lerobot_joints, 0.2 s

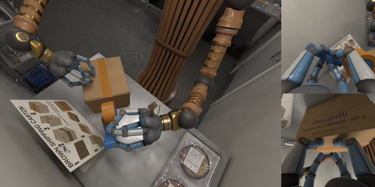R joints 41 90 -103 71 136 -82 -145, 724 -185 1121, -34 56 -75, -88 8 46, 50, tips 0 -34 178, 35 0 179, 0 36 179, -36 0 179. L joints 32 30 -33 99 70 -48 73, 878 119 1235, 72 -70 -3, -62 -66 41, 18, tips 0 19 175, 19 15 175, 5 -18 174, -15 -13 173. Torso joints 453. Base. Camera 904 208 1700, -41 -18 -89, -56 82 9
{"right_j1.pos": 41.2, "right_j2.pos": 89.9, "right_j3.pos": -102.7, "right_j4.pos": 70.9, "right_j5.pos": 135.6, "right_j6.pos": -82.2, "right_j7.pos": -144.9, "right_grip.pos": 26, "right_thumb_x.pos": 0.0, "right_thumb_y.pos": -34.0, "right_thumb_z.pos": 177.9, "right_index_x.pos": 34.8, "right_index_y.pos": -0.1, "right_index_z.pos": 178.6, "right_middle_x.pos": -0.1, "right_middle_y.pos": 35.6, "right_middle_z.pos": 179.1, "right_ring_x.pos": -35.5, "right_ring_y.pos": 0.1, "right_ring_z.pos": 179.1, "left_j1.pos": 32.1, "left_j2.pos": 29.5, "left_j3.pos": -33.5, "left_j4.pos": 98.8, "left_j5.pos": 70.4, "left_j6.pos": -48.3, "left_j7.pos": 72.8, "left_grip.pos": 9, "left_thumb_x.pos": 0.0, "left_thumb_y.pos": 19.4, "left_thumb_z.pos": 174.6, "left_index_x.pos": 18.7, "left_index_y.pos": 14.5, "left_index_z.pos": 174.8, "left_middle_x.pos": 5.3, "left_middle_y.pos": -17.7, "left_middle_z.pos": 174.3, "left_ring_x.pos": -14.7, "left_ring_y.pos": -12.6, "left_ring_z.pos": 172.6, "t1.pos": 452.8, "forward.pos": 0.0, "left.pos": 0.0, "turn_left.pos": 0.0}

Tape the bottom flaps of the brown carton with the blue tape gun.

{"right_j1.pos": 41.2, "right_j2.pos": 89.1, "right_j3.pos": -103.0, "right_j4.pos": 70.5, "right_j5.pos": 135.5, "right_j6.pos": -82.1, "right_j7.pos": -145.3, "right_grip.pos": 32, "right_thumb_x.pos": 0.0, "right_thumb_y.pos": -47.0, "right_thumb_z.pos": 182.0, "right_index_x.pos": 52.7, "right_index_y.pos": -4.2, "right_index_z.pos": 183.6, "right_middle_x.pos": 0.0, "right_middle_y.pos": 35.5, "right_middle_z.pos": 179.1, "right_ring_x.pos": -35.4, "right_ring_y.pos": 0.1, "right_ring_z.pos": 179.2, "left_j1.pos": 31.9, "left_j2.pos": 28.3, "left_j3.pos": -32.3, "left_j4.pos": 91.7, "left_j5.pos": 77.9, "left_j6.pos": -46.5, "left_j7.pos": 75.4, "left_grip.pos": 1, "left_thumb_x.pos": -5.0, "left_thumb_y.pos": -0.6, "left_thumb_z.pos": 161.9, "left_index_x.pos": -14.3, "left_index_y.pos": -18.4, "left_index_z.pos": 149.8, "left_middle_x.pos": 17.6, "left_middle_y.pos": 10.3, "left_middle_z.pos": 154.3, "left_ring_x.pos": 12.6, "left_ring_y.pos": 18.3, "left_ring_z.pos": 149.6, "t1.pos": 452.3, "forward.pos": 0.0, "left.pos": 0.0, "turn_left.pos": 0.0}
